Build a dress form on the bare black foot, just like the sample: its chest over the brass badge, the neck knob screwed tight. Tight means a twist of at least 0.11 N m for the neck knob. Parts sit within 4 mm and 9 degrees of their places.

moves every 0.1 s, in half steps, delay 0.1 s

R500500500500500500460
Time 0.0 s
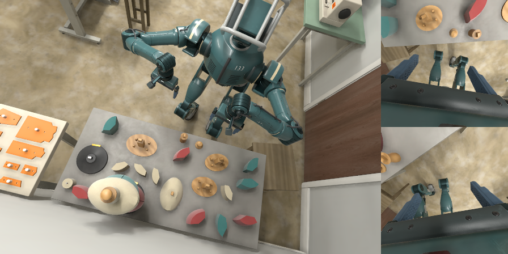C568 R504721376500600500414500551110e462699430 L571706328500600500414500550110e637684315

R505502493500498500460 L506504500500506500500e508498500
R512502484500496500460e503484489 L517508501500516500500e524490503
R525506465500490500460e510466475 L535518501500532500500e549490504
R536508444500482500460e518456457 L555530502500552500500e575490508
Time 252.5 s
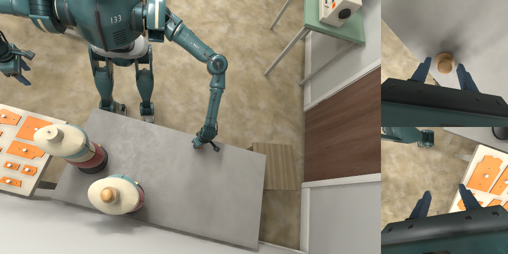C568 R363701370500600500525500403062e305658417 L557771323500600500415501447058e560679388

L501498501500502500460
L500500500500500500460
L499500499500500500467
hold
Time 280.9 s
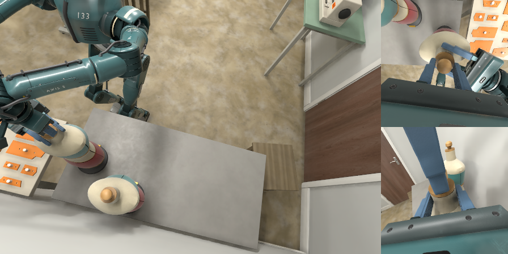C568 R420670297582521446445501417048e337660391 L416660299501600500402501522039e475622343

L500500500500388500500
L500500500499388501500e498484510
L500500500499388501500
L500500500500390500500e495484512
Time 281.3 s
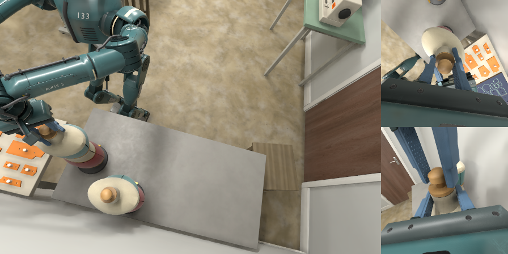C568 R420670297582521446445501417048e337660391 L416660299501600500414500450039e475620344

L500500500500388500500e497494505
L500498500499388501500
L501500499499396501500
L500500500500434500500
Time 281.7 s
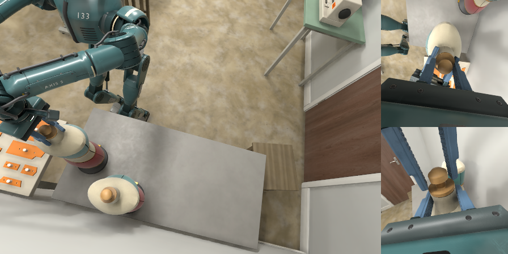C568 R420670297582521446445501417048e337660391 L416660299500600500478500402039e474618346

hold
hold
hold
L500502500500500500484
hold
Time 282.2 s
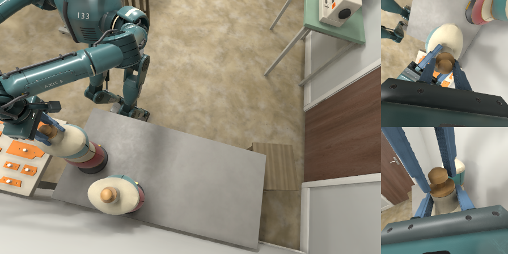C568 R420670297582521446445501417048e337660391 L416660299500600500498500400037e474618346

hold
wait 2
L500500500501500501492
hold
hold
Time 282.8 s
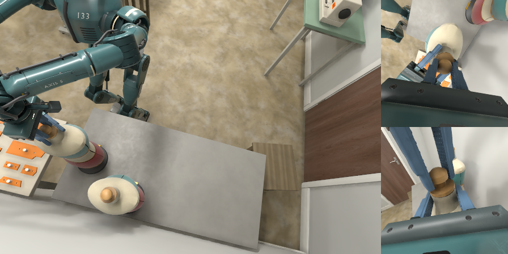C568 R420670297582521446445501417048e337660391 L416660299500600500498500400029e474618346

hold
L501500501500548500500
L501500501500594500500e506510492
L501500501501608499500
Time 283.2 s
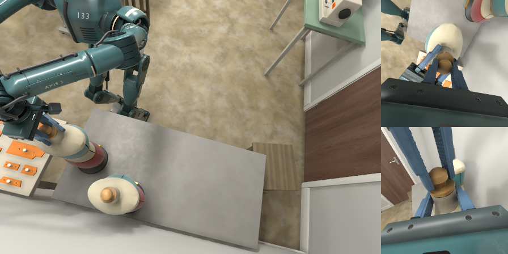C568 R420670297582521446445500417048e337660391 L416660299500600500474500404029e475619345

L499500501501610499500
L500500500500612500500e503512492
L501500501500610500500
L501500501501610499500
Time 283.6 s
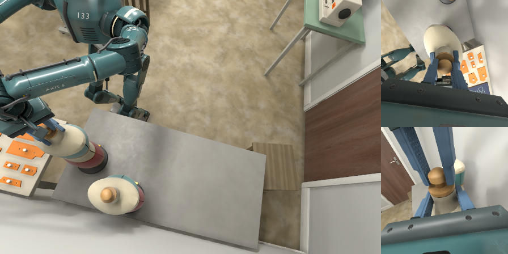C568 R420670297582521446445501417048e337660391 L416661299500600500416500445029e475621343

L501500501501612499500e500512492
L501500499500612500500
L503500500499612499500
L501500499500612497500e497510494
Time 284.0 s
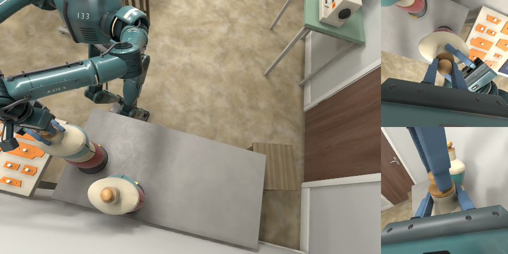C568 R420669297582521446445500417048e337660391 L416660299500600500403500525029e476624341

L500500500500610497500
L500500500499610499500
L501500501500612500500e503510495
L500500500500610500500
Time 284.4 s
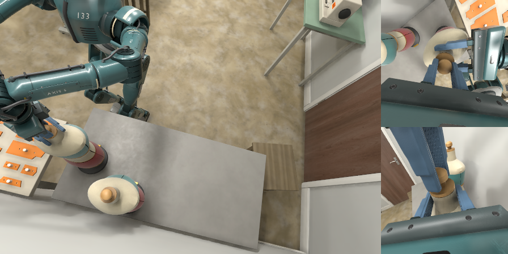C568 R420669297582521446445500417048e337661391 L416661299500600499464501593029e476628339

L500500500499612499500
L500500500499612499500e499508496
L500498500500610500500
L500498500500612500500
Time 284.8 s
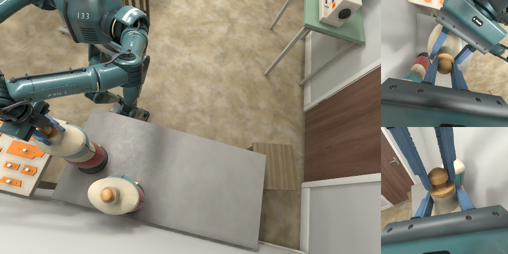C568 R420669297582521446445500417048e337661391 L416661299500600499535501594029e476630339

L500500500500612500500e500506497
L500500500500610500500
L500498500500610500500
L500500500500610500500e500506497
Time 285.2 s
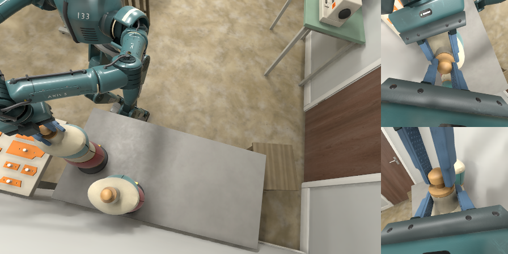C568 R420669297581521446445500417048e337660391 L416661299500600500597500526029e475632337

L500500500500612500500
L500498503500612500500
L499498501500604500500e500506497
L500498500500566500500
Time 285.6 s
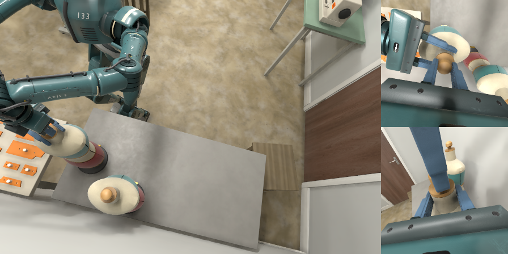C568 R420669297582521446445500417048e337660391 L416661299500600500585500447029e475634336

L501498501500524500515
L501498501500502500510
hold
hold
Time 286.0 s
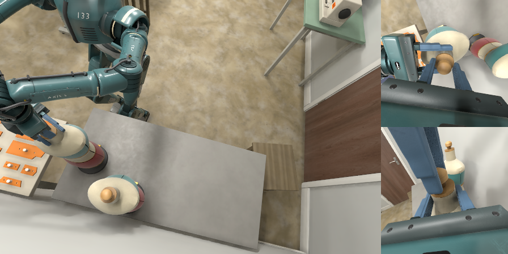C568 R420670297581521446445501417048e337660391 L416660300500600500573500431039e475634336

L499502501500492500500
L500502500500454500500
L500502500500412500500e505486509
L500500500499392501500e506474513
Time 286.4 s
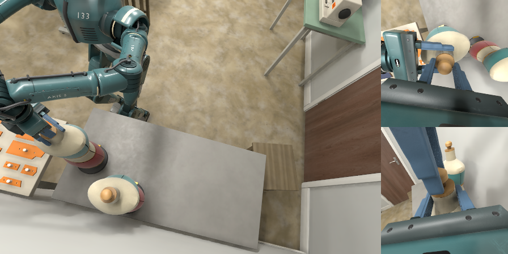C568 R420670297582521446445501417048e337660391 L416660300500600500582500443039e475634336

L500498500499388501500
L500500500501390501500e501488507
L499500499501388501500
L500500500500390500500
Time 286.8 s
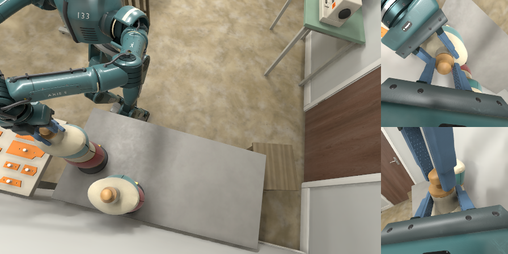C568 R420670297582521446445501417048e337660391 L416661300500600500595501531039e476629339

L500500500500388500500e501488507
L500500500500390500500
L500500500500388500500e501486507
L500502500500388500500
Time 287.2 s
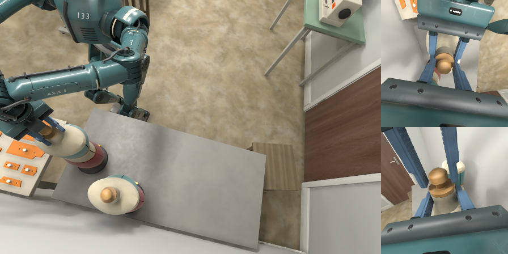C568 R420670297582521446445501417048e337660391 L416661299500600499541501591039e476627340

L500500500499388501500e500486508
L500500500500388500500
L500498500500388500500
L500500500500388500500e500484508
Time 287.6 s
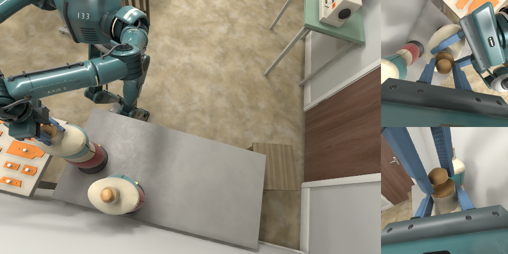C568 R420670297582521446445501417048e337661391 L416661299501600499459501591039e475624341

L501500501500390500500
L501498501499388501500
L500500500499388501500
L499500499501390501500
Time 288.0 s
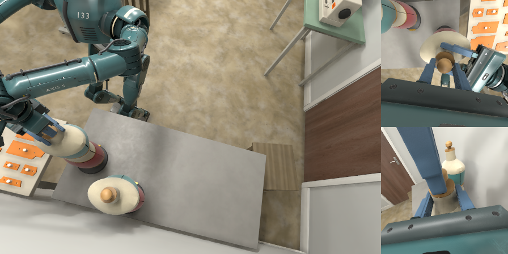C568 R420670297582521446445501417048e337660391 L416660299501600499409501540039e475622343

L499500499501390501500e494486511
L500500500500388500500
L501498501499388501500
L500500500499388501500
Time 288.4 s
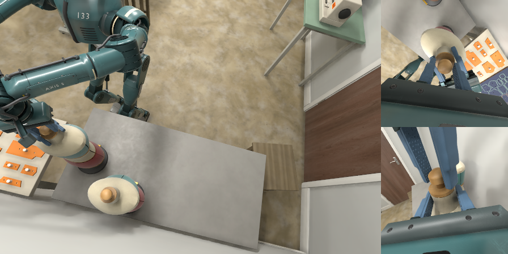C568 R420670297582521446445501417048e337660391 L416660299501600500413501450039e475619345

L500500500500388500500
L500500500500388500500e499498501
L500500500500396500500
L501502499500434500500
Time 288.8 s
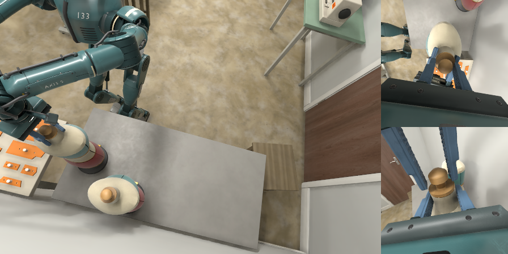C568 R420670297582521446445501417048e337660391 L416660300500600500469500405039e474618346

hold
L500502500
hold
L500500500500500500481
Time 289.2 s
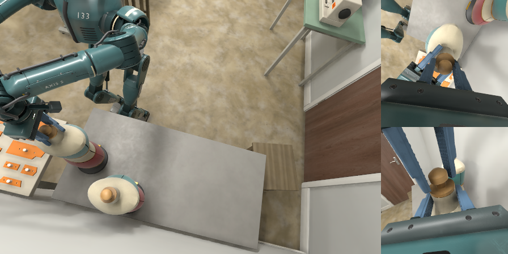C568 R420670297582521446445501417048e337660391 L416661299500600500498500400039e474618346

hold
hold
hold
hold
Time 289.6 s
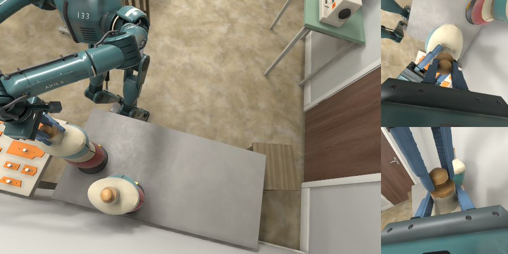C568 R420670297582521446445500417048e337660391 L416661299500600500498500400029e474618346

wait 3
L500500500500546500500
L500500500500590500500e506512492
L500500500501608501500
L501500501501608499500e505514490
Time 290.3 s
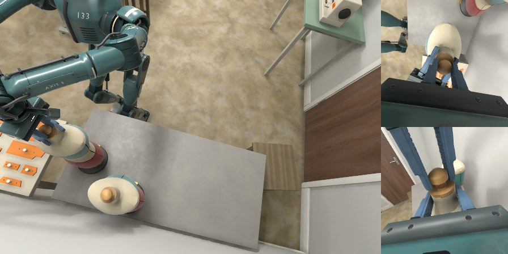C568 R420669297582521446445500417048e336661391 L416661299501600499465500406029e475619345

L501500501501608499500
L501500501501608499500e503512492
L501500501501608499500
L501500501501608499500
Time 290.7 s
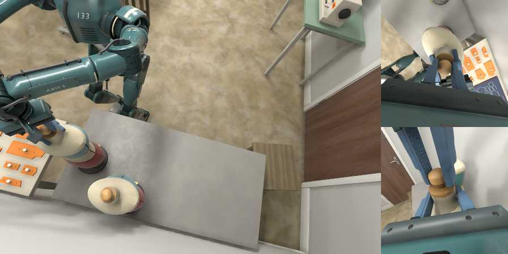C568 R420669297582521446445500417048e336660391 L416661299501600499404500471029e476623342

L501500501501608499500e502512493
L501500501501608499500
L501500501501608499500
L500500500501606499500e499510496
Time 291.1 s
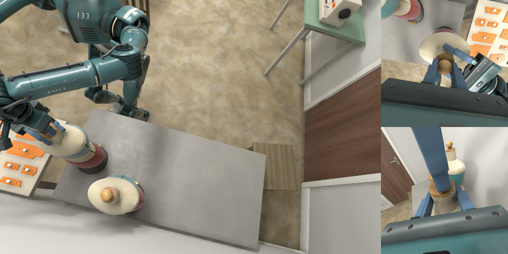C568 R420669297582521446445500417048e337660391 L416661299501600499409501540029e476625341

L500500500501608499500
L501500501500608500500
L501500501500608500500e503508495
L503500500501608499500
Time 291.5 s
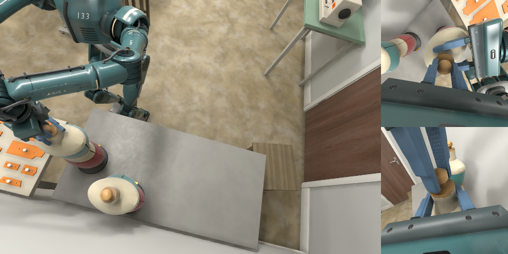C568 R420669297582521446445500417048e337660391 L416661299500600499466501594029e476628339

L501500501501608499500
L501500499500608500500e502508496
L503500500500606500500
L503500500499600499500
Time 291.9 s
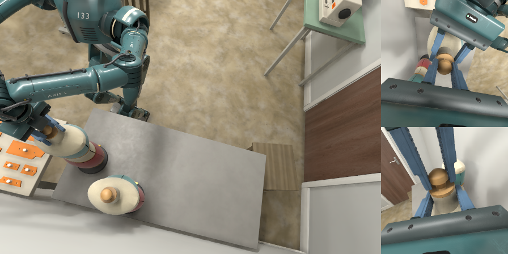C568 R420669297582521446445500417048e337660391 L416661299500600499554501584029e476631338

L501500499499574499500
L500500500500544500500e499498501
L500500500500528500500
L500498500500526500500
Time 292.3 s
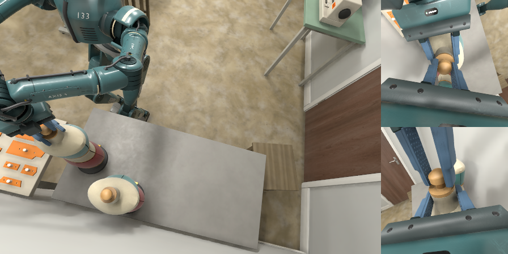C568 R420670297582521446445500417048e337660391 L416661299500600499586501551029e476631337

L501498499500526500500
L500500500500526500500
L501498501500526500500
L501498501500528500500
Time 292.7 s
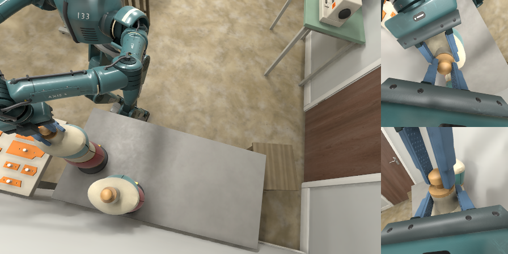C568 R420669297581521446445500417048e337660391 L416661299500600500595500531029e476632337

L501498501500528500500
L501498501500526500500
L500498500500526500500
L500498500500526500500
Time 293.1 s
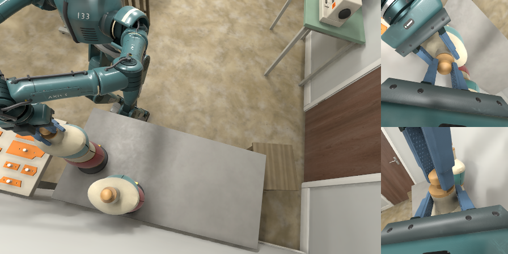C568 R420669297582521446445500417048e337660391 L416661300500600499599500511029e476633337

L499498501500526500500
L499498501500526500500e500494503
L500498500500528500500e503486506
L500498500500526500500
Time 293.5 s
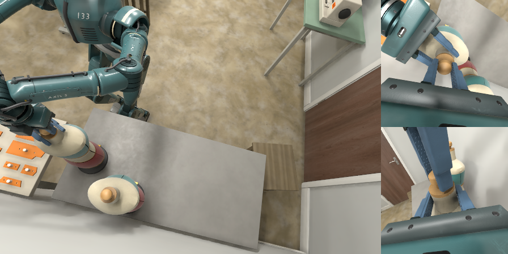C568 R420669297581521446444500417048e337660391 L416661300500600499600500491029e476632337

L500498500500520500500e501492504
L500500500500514500500
L499498501500510500500
L500498503500510500500
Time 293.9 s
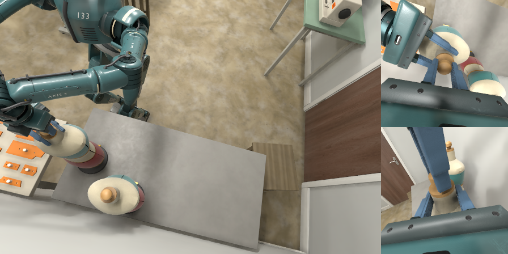C568 R420669297581521445444500417048e336660391 L416661299500600500598500478029e476631338

L501498501500510500500
L500498500500510500500
L500498500500510500500
L500500500500510500500
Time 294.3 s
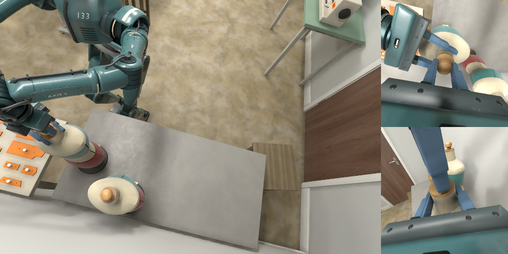C568 R420669297581521445444500417048e336660391 L416661300500600499596500472029e476631338

L501498501500510500500
L500498500500510500500
L500498500500510500500
R500500500500500500500 L500500500500500500500
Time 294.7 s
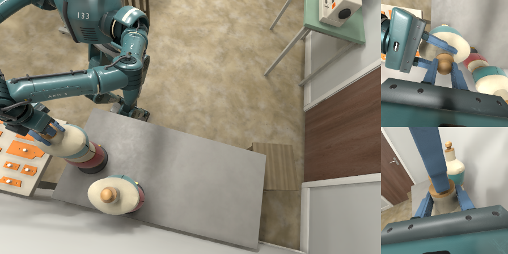C568 R420669297581521445444501417048e336660391 L416661300500600499594500467029e476632337

hold
hold
hold
hold
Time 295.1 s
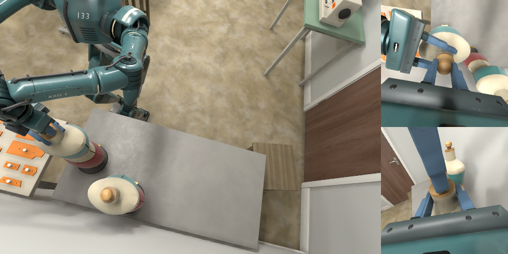C568 R420669297581521446445501417048e337660391 L416661300500600500594500466029e476632337

R500500500500500500532 L500500500500498500524
hold
hold
hold
